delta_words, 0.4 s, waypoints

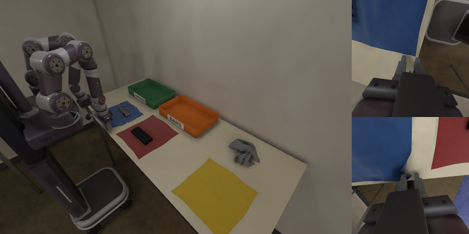R -466 732 823, 0 100 0, 74 0 -68, 23. L -643 722 1005, 15 98 13, -71 20 -68, 24. Base. Camera 760, -2 62 78, 100 3 0

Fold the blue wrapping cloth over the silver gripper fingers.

R right 18 up 41 away 12 ccw 14 open 7 L right 24 up 40 away 14 tipnear 4 tipleft 5 open 3 B500500500
